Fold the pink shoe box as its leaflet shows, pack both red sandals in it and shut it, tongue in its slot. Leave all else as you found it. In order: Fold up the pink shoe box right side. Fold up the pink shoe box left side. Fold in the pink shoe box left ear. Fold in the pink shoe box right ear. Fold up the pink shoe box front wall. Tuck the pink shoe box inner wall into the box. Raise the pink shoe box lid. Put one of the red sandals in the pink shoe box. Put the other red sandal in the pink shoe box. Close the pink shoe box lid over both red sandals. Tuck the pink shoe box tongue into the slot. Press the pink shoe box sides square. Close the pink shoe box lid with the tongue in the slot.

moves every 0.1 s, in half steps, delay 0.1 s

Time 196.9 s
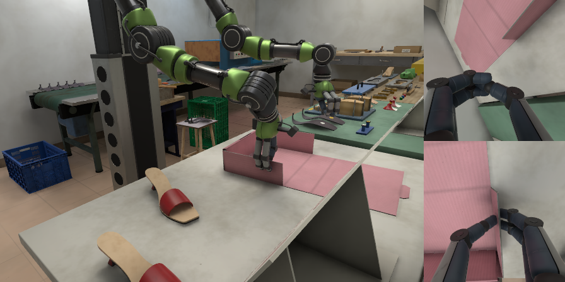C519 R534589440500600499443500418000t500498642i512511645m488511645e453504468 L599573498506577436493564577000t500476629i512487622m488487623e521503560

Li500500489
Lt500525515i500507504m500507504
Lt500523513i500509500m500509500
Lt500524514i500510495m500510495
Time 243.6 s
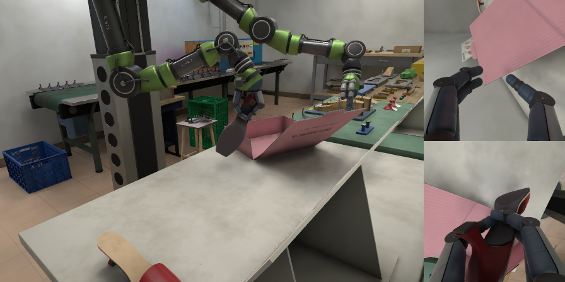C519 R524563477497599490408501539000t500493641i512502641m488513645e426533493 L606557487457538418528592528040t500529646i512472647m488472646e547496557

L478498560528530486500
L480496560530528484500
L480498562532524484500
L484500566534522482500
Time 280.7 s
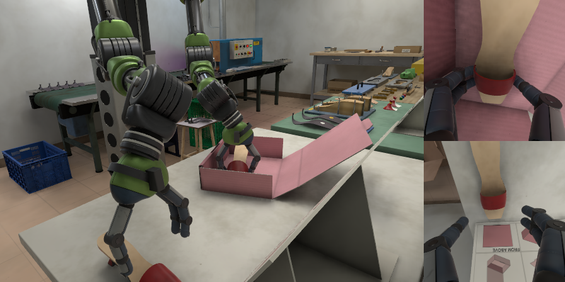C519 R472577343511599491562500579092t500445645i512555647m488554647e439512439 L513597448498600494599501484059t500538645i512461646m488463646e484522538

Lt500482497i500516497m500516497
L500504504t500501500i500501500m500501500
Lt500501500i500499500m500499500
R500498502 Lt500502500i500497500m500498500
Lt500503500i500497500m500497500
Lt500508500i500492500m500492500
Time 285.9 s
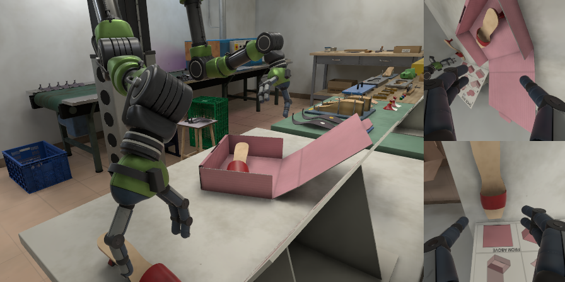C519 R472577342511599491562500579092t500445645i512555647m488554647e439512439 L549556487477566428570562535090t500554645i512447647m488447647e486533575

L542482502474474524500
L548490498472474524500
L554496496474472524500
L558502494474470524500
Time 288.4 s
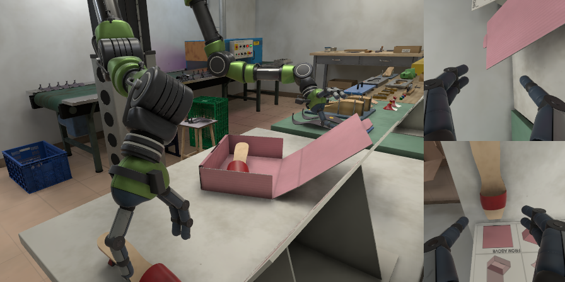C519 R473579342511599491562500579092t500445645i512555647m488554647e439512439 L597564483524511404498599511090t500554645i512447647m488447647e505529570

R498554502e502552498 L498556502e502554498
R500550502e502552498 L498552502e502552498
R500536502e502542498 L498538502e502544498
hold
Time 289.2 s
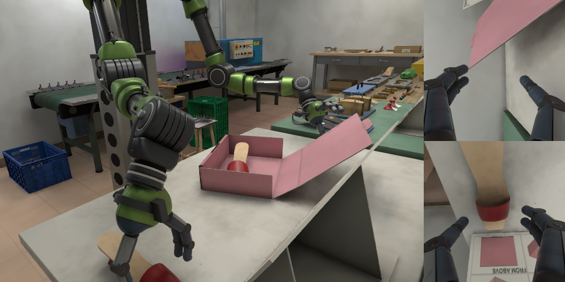C519 R473589342511599491562500579092t500445645i512555647m488554647e439524439 L597574483524511404498599511090t500554645i512447647m488447647e505541570

R498510502
R498522504
R498532504
R498534504
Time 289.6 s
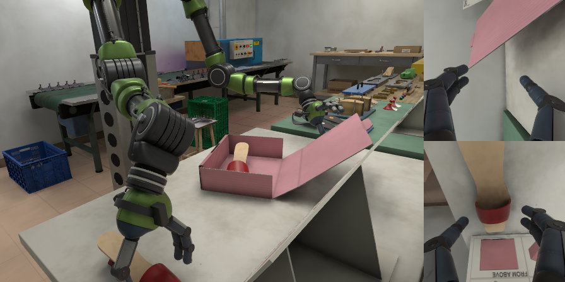C519 R472593343511599491562500579092t500445645i512555647m488554647e439524438 L597574482524511404498599511090t500554645i512447647m488447647e505541570

R498534502
R498532502
R500522500
hold
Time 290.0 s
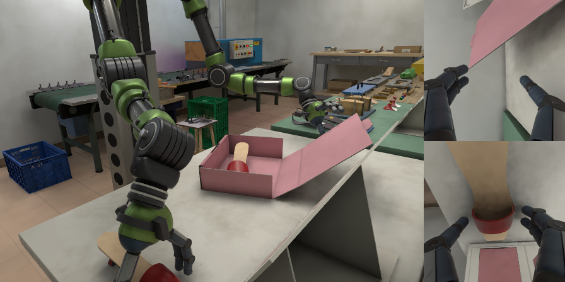C519 R472598343511599492562500579092t500445645i512555647m488554647e440523438 L597574482524511404498599511090t500554645i512447647m488447647e505541570

R500500502
hold
hold
hold
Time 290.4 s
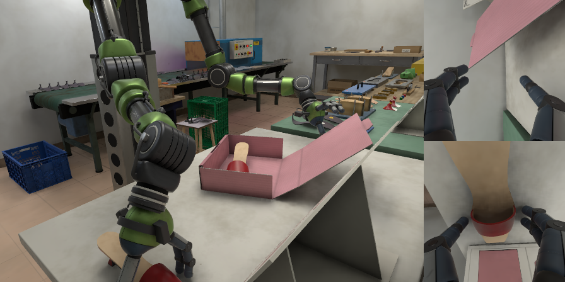C519 R472599343511599491562500579092t500445645i512555647m488554647e440523437 L597574482524511404498599511090t500554645i512447647m488447647e505541570

hold
R498498502t500504500i500496500m500496500
Rt500505500i500495500m500495500
Rt500505500i500495500m500495500
Rt500505500i500495500m500495500
Rt500505500i500495500m500495500
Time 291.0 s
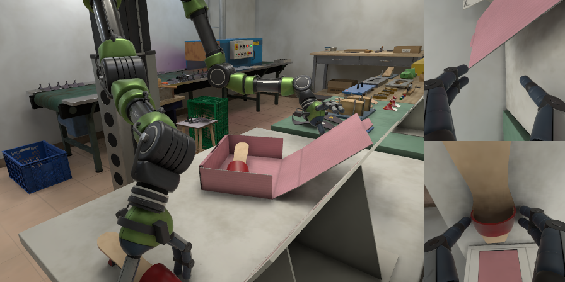C519 R472599342511599491562500579082t500450645i512549647m488549647e440523437 L597574482524511404498599511090t500554645i512447647m488447647e505541570

Rt500505500i500495500m500495500
Rt500505500i500495500m500495500
Rt500505500i500495500m500495500
Rt500505500i500495500m500495500
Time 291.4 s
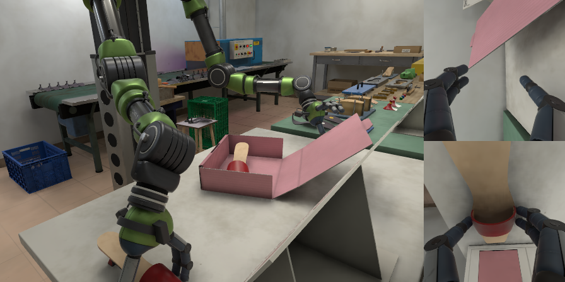C519 R472599342511599491562500579071t500456645i512544647m488544647e440523437 L597574482524511404498599511090t500554645i512447647m488447647e505541570

Rt500505500i500495500m500495500
Rt500499500i500499500m500495500
Rt500499500m500495500
Rt500507500i500495500
Rt500523496i500484498m500487498
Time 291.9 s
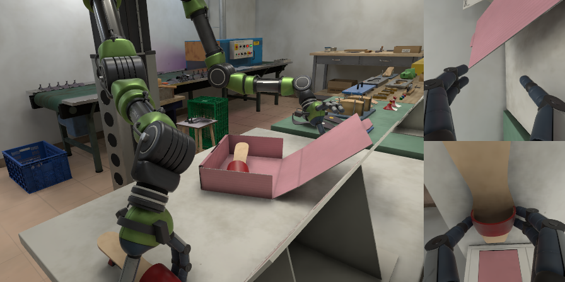C519 R472599343511599491562500579066t500457645i512542647m488538647e440523437 L597574483524511404498599511090t500554645i512447647m488447647e505541570

Rt500535490i500474495m500477495
Rt500537488i500471494m500472493
Rt500537488i500468493m500470492
Rt500536489
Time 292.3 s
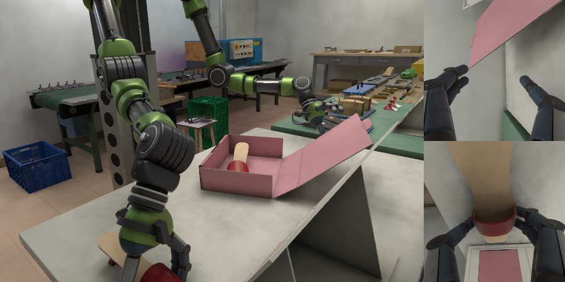C519 R472599342511599491562500579061t500462645i512541646m488538647e440523437 L597574483524511404498599511090t500554645i512447647m488447647e505541570

Rt500535489
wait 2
R500490504
R500482504
R496474504
R492470506
R488468506
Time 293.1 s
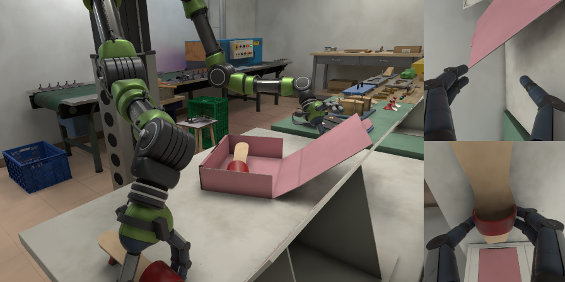C519 R472596343511599491562500579060t500462644i512540646m488538646e439524438 L597574482524511404498599511090t500554645i512447647m488447647e505541570

R490472506
R492480504
hold
hold
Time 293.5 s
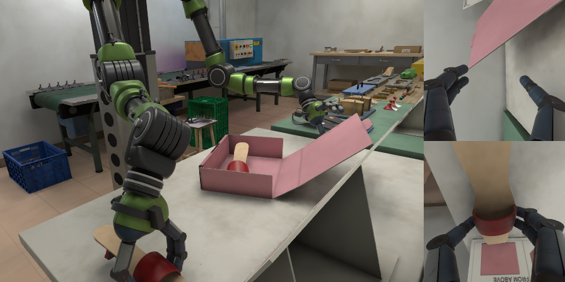C519 R471593343511599491562500579060t500462644i512540646m488538646e438525440 L597574483524511404498599511090t500554645i512447647m488447647e505541570

hold
hold
hold
R500494502
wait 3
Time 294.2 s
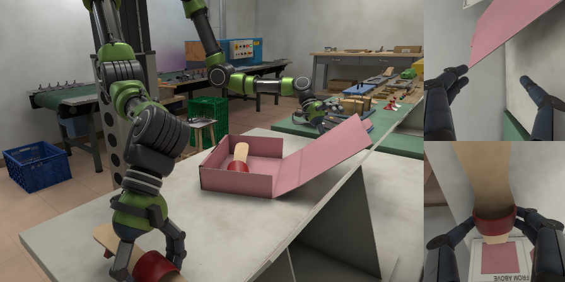C519 R471592343511599491562500579060t500462644i512540646m488538646e438525440 L597574482524511404498599511090t500554645i512447647m488447647e505541570

R498494502
R498486502e502486498 L500488502e504488498
R498470502e502470498 L500472502e504472498
R498452504e502454498 L500452502e502456498
R498436504e502446498 L498438504e502448498
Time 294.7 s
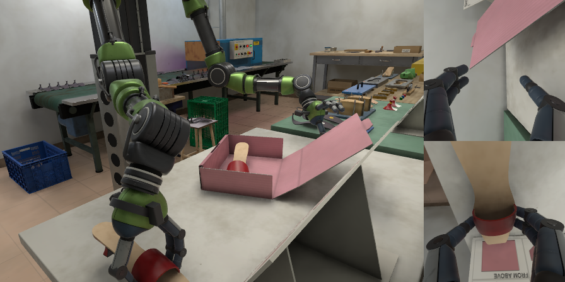C519 R471591343511599491562500579060t500462644i512540646m488538646e438524440 L597573482524511404498599511090t500554645i512447647m488447647e505539570

R498434504e502444498 L498436504e502446500
R500438504e502444496 L498440504e502446498
R500444502e504444496 L500446502e504446498
R500454502e504444496 L500456502e504446498
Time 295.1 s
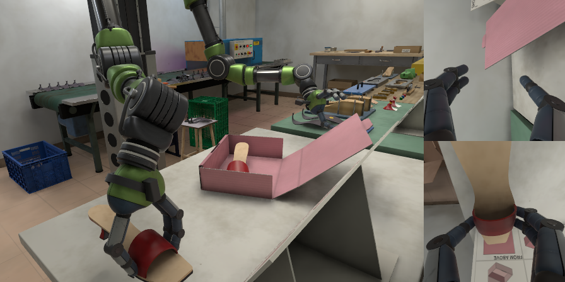C519 R470580343511599491562500579060t500462644i512540646m488538646e438516440 L597563483524511404498599511090t500554645i512447647m488447647e505531570

R500470502e504454494 L500470502e504456498
L498486502
hold
hold
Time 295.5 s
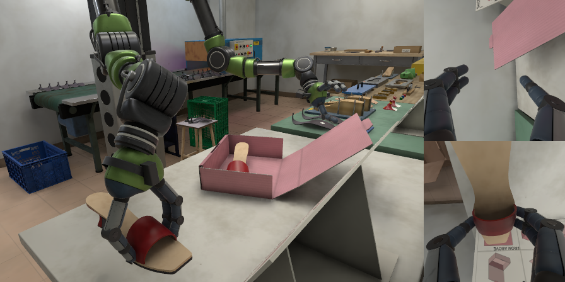C519 R471575343511599491562500579060t500462644i512540646m488538646e438508440 L597557483524511404498599511090t500554645i512447647m488447647e505523570

R502486530500490500500
R506480558500478502500
R510476580500470502500
R512474584500468502500
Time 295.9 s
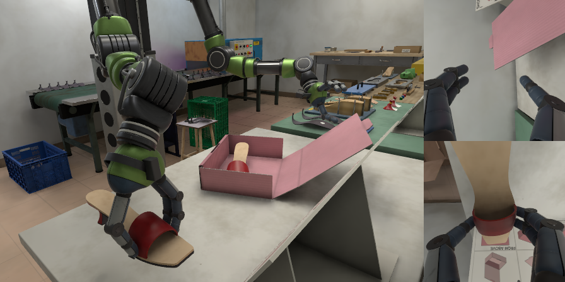C519 R471574347511599492558500581060t500462644i512540646m488538646e437511444 L597557482524511404498599511090t500554645i512447647m488447647e505523570

R516472586500468500500
R520474586500468502500
R522476586500468502500
R522480584500468502500
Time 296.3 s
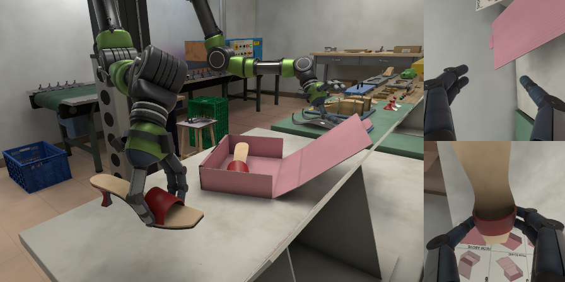C519 R474569361512599493542501591060t500462644i512540646m488538646e433519457 L597557483524511404498599511090t500554645i512447647m488447647e505523570

R528482582500468500500
R532482580500468500500
R536486576500468502500
R538488572502468502500
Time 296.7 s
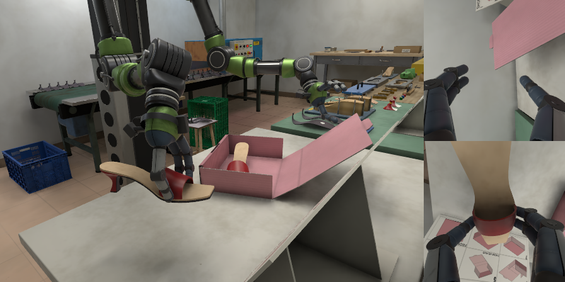C519 R479566377512599495521502598060t500462644i512540646m488538646e429524469 L597557483524511404498599511090t500554645i512447647m488447647e505523570

R540492572502468502500
R544492572502468500500
R544494574500466500500
R544494572500466500500
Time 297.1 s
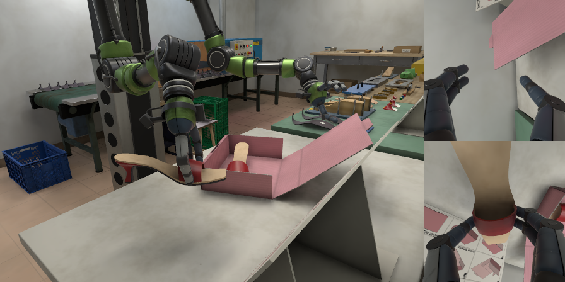C519 R486565389512599498502502600060t500462644i512540646m488538646e427526475 L597557483524511404498599511090t500554645i512447647m488447647e505523570

R546496572500468502500
R548496570500468502500
R550494572500468502500
R548492572500468500500
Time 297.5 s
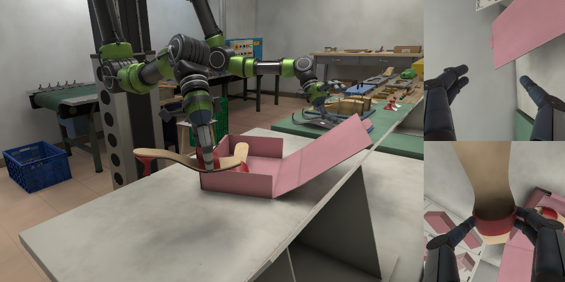C519 R494565400511599500485502599060t500462644i512540646m488538646e426527479 L597557483524511404498599511090t500554645i512447647m488447647e505523570

R548492574500468500500
R548494574500468500500
R548496576500468502500
R548496576500468502500
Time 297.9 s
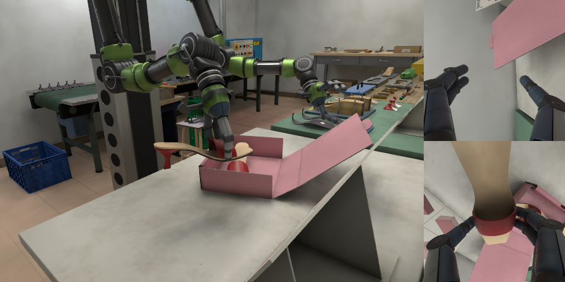C519 R502564412510599502467502594060t500462644i512540646m488538646e425527482 L597557483524511404498599511090t500554645i512447647m488447647e505523570

R548498576500468500500
R546498572500468500500
R544500572502468500500
R542500570502468502500
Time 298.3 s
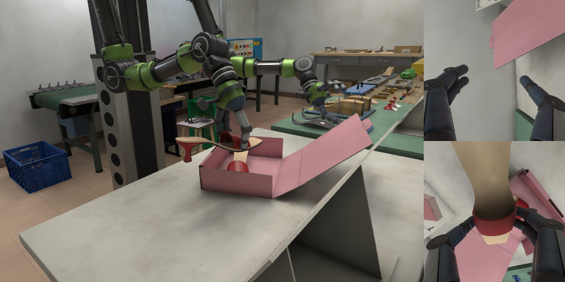C519 R511564425509600503450502586060t500462644i512540646m488538646e426527485 L597557483524511404498599511090t500554645i512447647m488447647e505523570

R542500572500468502500
R542498572500468502500
R544502572500468500500
R546506570500468500500
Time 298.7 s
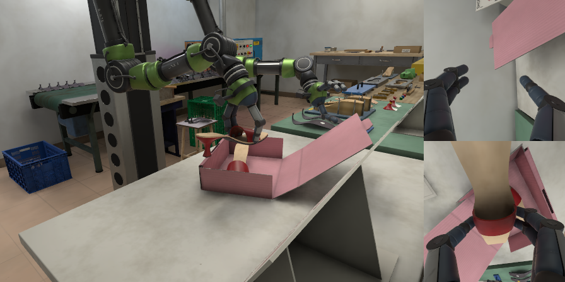C519 R518564437507600505434501575060t500462644i512540646m488538646e427527486 L597557483524511404498599511090t500554645i512447647m488447647e505523570

R550512568500468500500
R552514566500468500500
R554522566500468502500
R554526564500468502500
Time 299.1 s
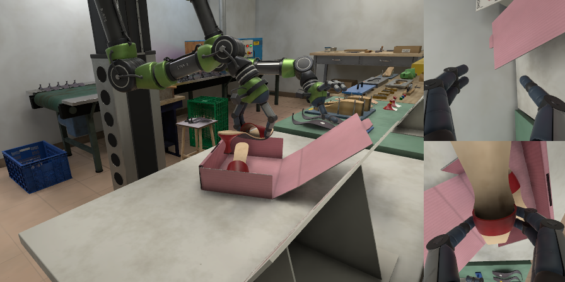C519 R528566450505600506420501559060t500462644i512540646m488538646e431527487 L597557483524511404498599511090t500554645i512447647m488447647e505523570

R554530564500466500500
R548528560500468500500
R532518542
R516506522500490500500
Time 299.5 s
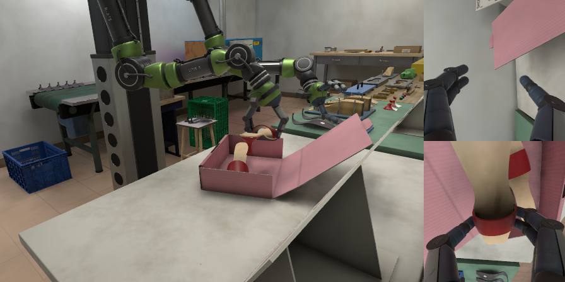C519 R536571459503600507411500545060t500462644i512540646m488538646e435526487 L597557483524511404498599511090t500554645i512447647m488447647e505523570

hold
R498498502
R496498500500500498500
hold
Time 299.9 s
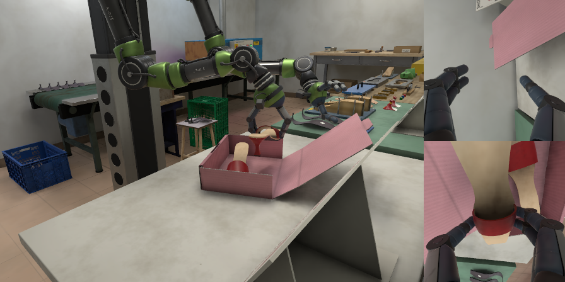C519 R538572462503600507409500541060t500462644i512540646m488538646e437525487 L597557483524511404498599511090t500554645i512447647m488447647e505523570

R498498500
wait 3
R496500500
hold
hold
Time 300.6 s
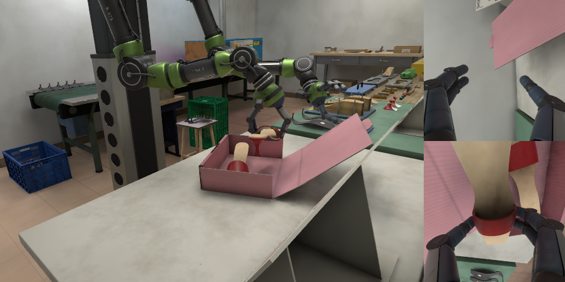C519 R538573462504600507409500541060t500462644i512540646m488538646e436525487 L597557483524511404498599511090t500554645i512447647m488447647e505523570

R498498500
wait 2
R498520500
R498544500
R496564500
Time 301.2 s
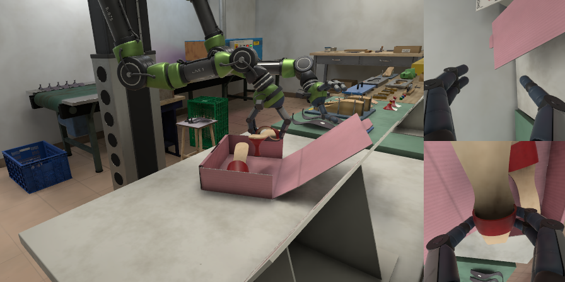C519 R538574462504600507409500541060t500462644i512540646m488538646e436526487 L597557483524511404498599511090t500554645i512447647m488447647e505523570

R496568502
R494568502
R494566502
R496556502
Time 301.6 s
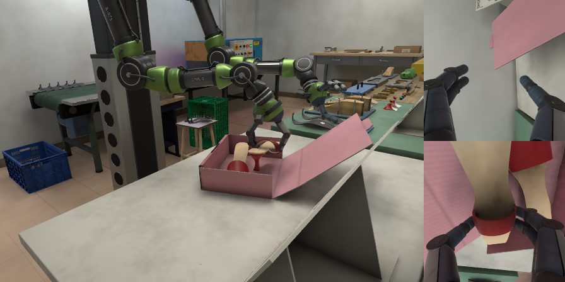C519 R538585462503600507409500541060t500462644i512540646m488538646e436526487 L597557483524511404498599511090t500554645i512447647m488447647e505523570

R496544502
R498534502
R498532502
R498526500
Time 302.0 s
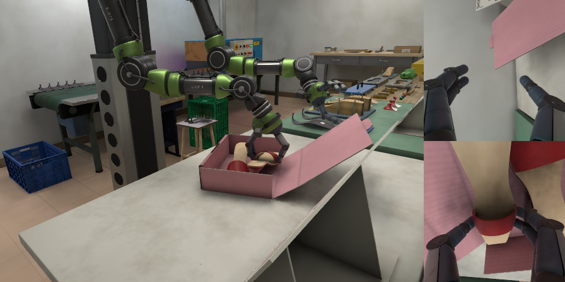C519 R537594462503600507409500541060t500462644i512540646m488538646e436525487 L597557483524511404498599511090t500554645i512447647m488447647e505523570

R500520500
hold
R500504500
R498502500
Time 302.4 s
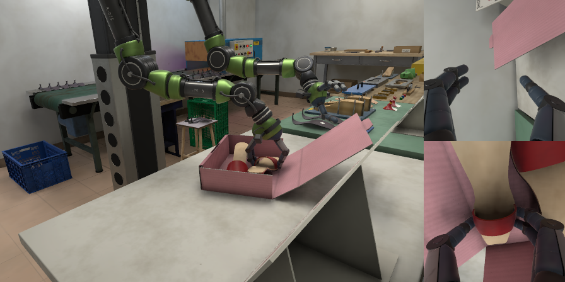C519 R538598462503600507409500541060t500462644i512540646m488538646e437525487 L597557483524511404498599511090t500554645i512447647m488447647e505523570

hold
hold
Rt500518497i500485498m500484497
Rt500499500i500499500m500499500
Rt500499500i500501500m500501500
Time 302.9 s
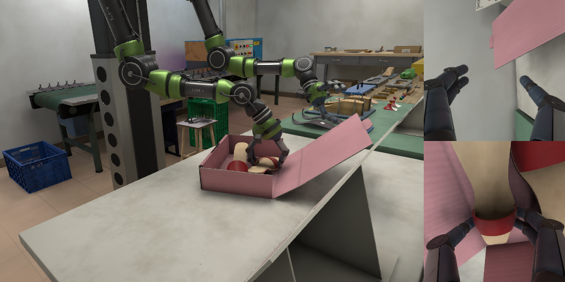C519 R538598462503600507409500541061t500461645i512540646m488539646e437525487 L597557483524511404498599511090t500554645i512447647m488447647e506523570

Rt500498500i500502500m500502500
Rt500497500i500504500m500503500
Rt500492500i500507500m500507500
Ri500508500m500507500
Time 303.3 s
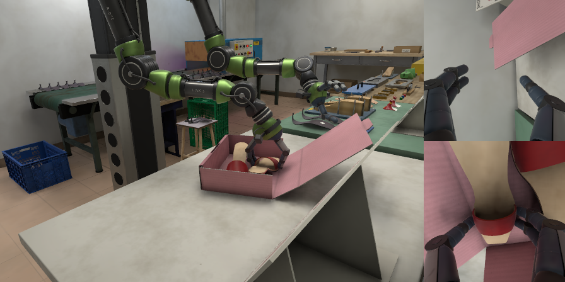C519 R538598462503600507409500541070t500457645i512544646m488543646e437525487 L597557483524511404498599511090t500554645i512447647m488447647e506523570

Ri500507500m500505500
Rt500495501i500505500m500502500
hold
Rt500496501
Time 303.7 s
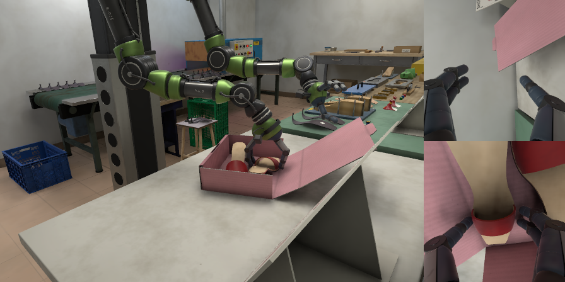C519 R538598462504600507409501541078t500454645i512550647m488547646e437525487 L597557483524511404498599511090t500554645i512447647m488447647e505523570

Ri500501500
Rt500496500i500499500
Rt500496500
hold
Rt500496500i500499500
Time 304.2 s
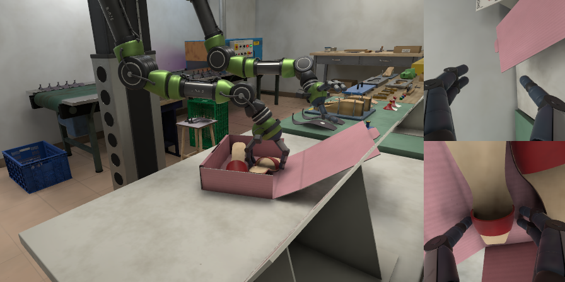C519 R538598462504600507409501541079t500452646i512550647m488547646e437525487 L597557483524511404498599511090t500554645i512447647m488447647e506523570

Rt500496500i500498500
R500494500
R500488500
R500482500i500499500
R500482500t500501500i500499500
R498482502t500502500
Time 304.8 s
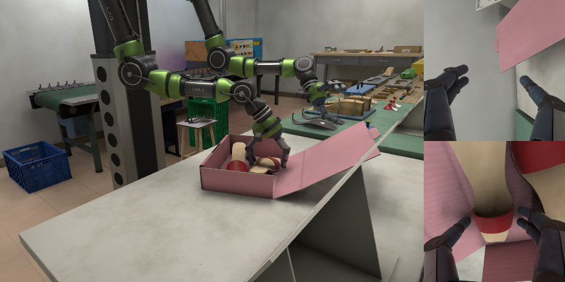C519 R538596462504600507409501541082t500449646i512548647m488547646e437525487 L597557483524511404498599511090t500554645i512447647m488447647e506523570

R496482502t500503500i500499500
R498480500
R498478500
R500464500
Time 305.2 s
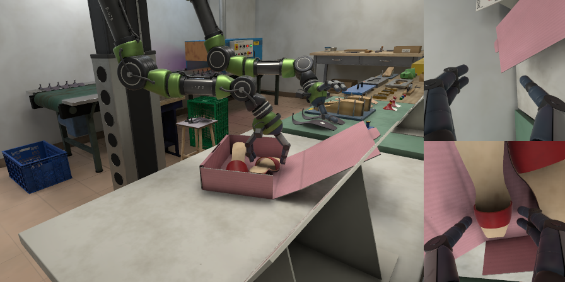C519 R538593462504600507409501541079t500452646i512548647m488547646e436525487 L597557483524511404498599511090t500554645i512447647m488447647e505523570

R500444502
R500428500
R498420500
R498418500
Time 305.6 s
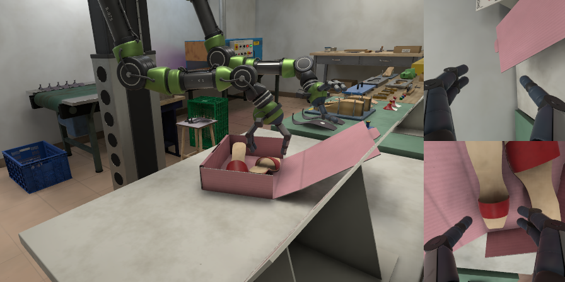C519 R538584462504600507409501541078t500452646i512547647m488547646e436526487 L597557483524511404498599511090t500554645i512447647m488447647e505523570

R498422500
R498446500
R498472500
hold
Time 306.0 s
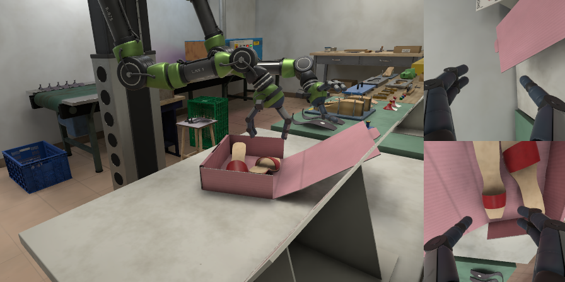C519 R538572462504600507409501541078t500452646i512547647m488547646e436525487 L597557483524511404498599511090t500554645i512447647m488447647e505523570

hold
hold
R470496500502514506500 L498502498
R442494500502528512500 L496508496
R422492504504542514500 L496510492
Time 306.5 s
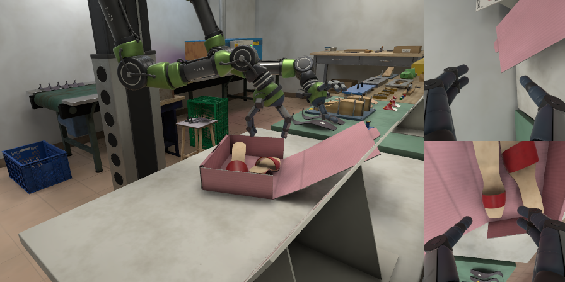C519 R536572462502600507410499544078t500452646i512547647m488547646e434526488 L597557483524511404498599511090t500554645i512447647m488447647e506523570

R420492506504546514500 L494512492
R426490506506546510500 L494510492
R434490506506546510500 L494512492
R440488508506548506500 L496510490
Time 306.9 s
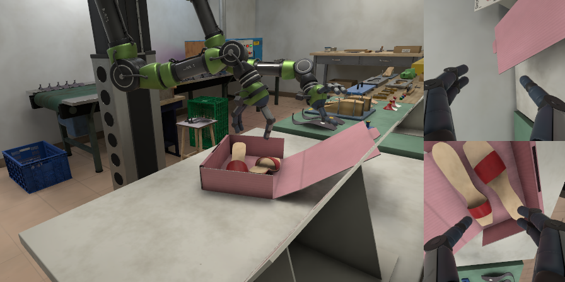C519 R523570463497599510425491566078t500452646i512547647m488547646e427527489 L597559481524511404498599511090t500554645i512447647m488447647e506523569

R444488510506548506500 L496510490
R448486512506548502500 L498508490
R450486512508546502500 L498508492
R454488512508546500500 L498510492
